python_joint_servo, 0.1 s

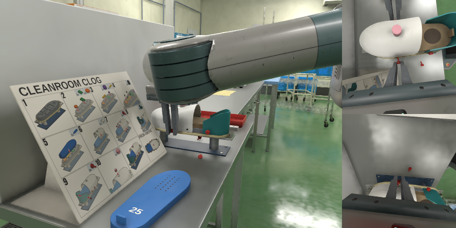R joints 70 31 -72 104 -100 84 -17, 593 -55 78, 2 30 -95, -100 7 0, 12. L joints 75 40 -79 107 -95 78 -20, 589 117 79, 3 -30 -95, -100 -8 0, 12. Torso joints 728. Base. Camera 255 911 339, 38 -89 -23, -92 -40 1
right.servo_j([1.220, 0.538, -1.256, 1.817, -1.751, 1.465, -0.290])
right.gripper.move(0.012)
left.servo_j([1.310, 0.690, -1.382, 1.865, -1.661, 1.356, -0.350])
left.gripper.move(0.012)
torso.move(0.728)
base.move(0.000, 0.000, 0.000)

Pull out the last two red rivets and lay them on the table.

right.servo_j([1.251, 0.503, -1.345, 1.772, -1.803, 1.563, -0.320])
right.gripper.move(0.000)
left.servo_j([1.334, 0.671, -1.470, 1.928, -1.739, 1.476, -0.292])
left.gripper.move(0.000)
